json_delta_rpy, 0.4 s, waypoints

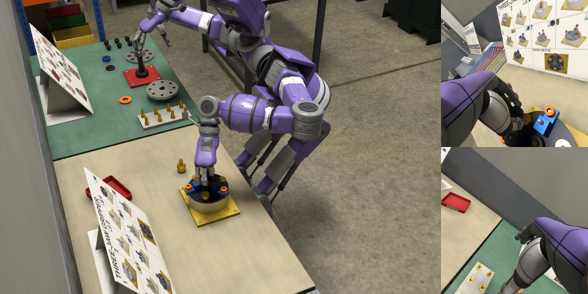R 422 -156 331, 0 0 -100, 100 0 0, 96, tips 15 -12 123, 21 106 124, 4 106 125, -13 107 122. L 470 386 150, 0 0 -100, -53 -85 0, 17, tips 15 -31 124, 24 -64 125, 5 -64 125, -10 -43 56. Base. Camera 888 1447 1211, -32 -70 -64, -90 43 -2

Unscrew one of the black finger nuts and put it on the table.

{"right": {"position": {"x": -0.3, "y": 0.3, "z": 0.2}, "rotation": {"roll": -0.1, "pitch": 0.0, "yaw": 0.0}}, "left": {"position": {"x": -43.4, "y": 87.6, "z": -21.2}, "rotation": {"roll": 0.1, "pitch": -0.2, "yaw": -24.5}, "grip": 0.03, "thumb": {"thumb_x": 3.7, "thumb_y": -32.9, "thumb_z": -15.0}, "index": {"index_x": -3.2, "index_y": 15.4, "index_z": -5.5}, "middle": {"middle_x": -0.3, "middle_y": 16.7, "middle_z": -7.3}, "ring": {"ring_x": 0.0, "ring_y": 0.0, "ring_z": -0.1}}, "base": {"forward": -0.1, "left": 0.1, "turn_left": 0.0}}
